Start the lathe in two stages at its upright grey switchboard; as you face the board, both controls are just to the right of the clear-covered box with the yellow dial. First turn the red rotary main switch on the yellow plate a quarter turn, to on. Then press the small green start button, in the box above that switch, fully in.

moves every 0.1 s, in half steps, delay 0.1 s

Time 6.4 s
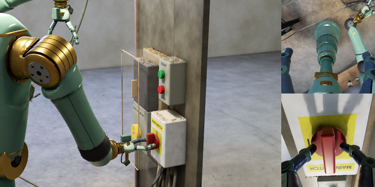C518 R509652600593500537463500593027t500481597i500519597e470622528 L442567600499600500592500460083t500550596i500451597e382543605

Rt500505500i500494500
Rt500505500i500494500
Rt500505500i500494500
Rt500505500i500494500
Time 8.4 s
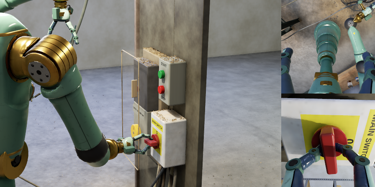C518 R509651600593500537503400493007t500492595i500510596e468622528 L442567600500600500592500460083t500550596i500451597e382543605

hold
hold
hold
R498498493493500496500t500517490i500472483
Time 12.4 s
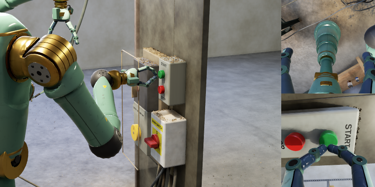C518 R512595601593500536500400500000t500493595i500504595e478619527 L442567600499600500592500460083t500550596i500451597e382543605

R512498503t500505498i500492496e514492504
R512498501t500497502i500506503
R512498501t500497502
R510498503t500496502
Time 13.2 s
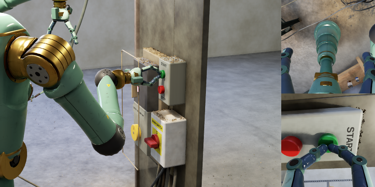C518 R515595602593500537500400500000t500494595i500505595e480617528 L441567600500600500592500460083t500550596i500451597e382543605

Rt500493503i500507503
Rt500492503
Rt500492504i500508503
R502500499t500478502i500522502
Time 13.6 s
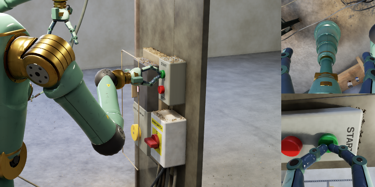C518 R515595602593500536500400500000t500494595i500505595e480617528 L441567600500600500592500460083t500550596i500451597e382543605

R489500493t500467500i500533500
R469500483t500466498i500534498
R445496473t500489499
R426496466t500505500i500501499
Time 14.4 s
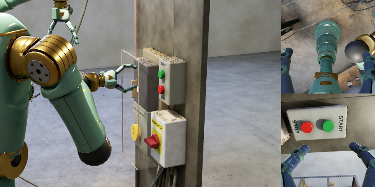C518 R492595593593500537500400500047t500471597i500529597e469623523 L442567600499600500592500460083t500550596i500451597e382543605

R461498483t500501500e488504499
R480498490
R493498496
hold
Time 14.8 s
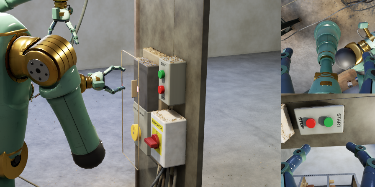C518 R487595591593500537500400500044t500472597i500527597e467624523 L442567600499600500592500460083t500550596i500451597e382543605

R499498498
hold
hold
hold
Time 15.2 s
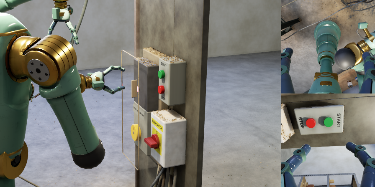C518 R486595591593500537500400500044t500472597i500527597e467624523 L442567600499600500592500460083t500550596i500451597e382543605

hold
hold
hold
hold
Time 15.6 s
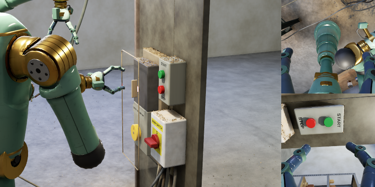C518 R486595591593500537500400500044t500472597i500527597e467624523 L442567600499600500592500460083t500550596i500451597e382543605

hold
hold
hold
hold
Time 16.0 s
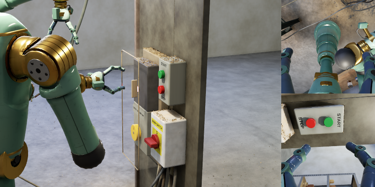C518 R486595591593500537500400500044t500472597i500527597e467624523 L442567600499600500592500460083t500550596i500451597e382543605

hold
hold
hold
hold
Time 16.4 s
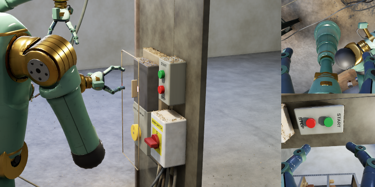C518 R486595591593500537500400500044t500472597i500527597e467624523 L442567600499600500592500460083t500550596i500451597e382543605

hold
hold
hold
hold
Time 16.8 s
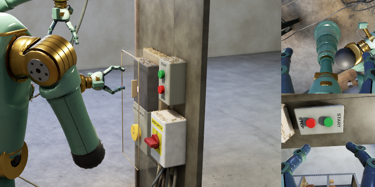C518 R486595591593500537500400500044t500472597i500527597e467624523 L442567600499600500592500460083t500550596i500451597e382543605

done
